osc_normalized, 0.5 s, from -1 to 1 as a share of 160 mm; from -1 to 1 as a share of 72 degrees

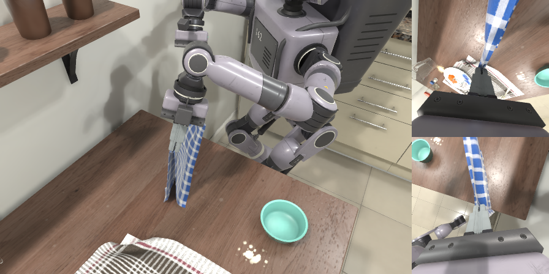R 451 167 996, 15 45 -88, 95 -30 1, 2. L 543 459 993, 30 18 -94, -93 28 -25, 2. Camera 588 935 1486, -17 -69 -70, -97 22 2

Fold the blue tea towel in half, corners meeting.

[0.039, -0.207, 0.071, -0.084, 0.008, 0.265, 0.93, -0.586, -0.175, 0.048, -0.067, -0.041, 0.242, 0.93]
